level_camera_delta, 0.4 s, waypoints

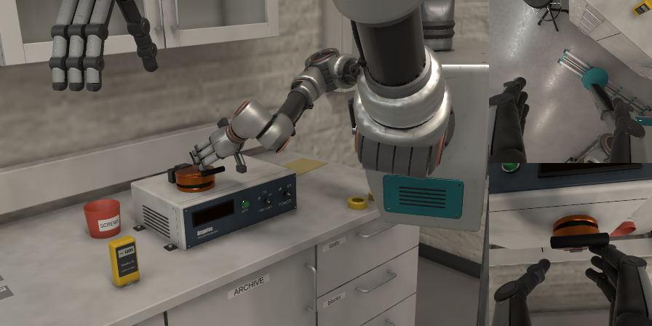R -111 414 1411, -50 60 63, -78 0 -62, 63, tips 0 -41 145, 23 36 146, 0 39 146, -23 31 147. L -158 71 651, 0 100 0, 38 0 92, 126, tips 0 76 145, 23 -74 147, 0 -74 147, -23 -74 147. Base. Camera 639, -1 29 96, 100 5 0

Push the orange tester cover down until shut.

R502512500501500502501t500500500i500494500m500499500r500499500 B500500500
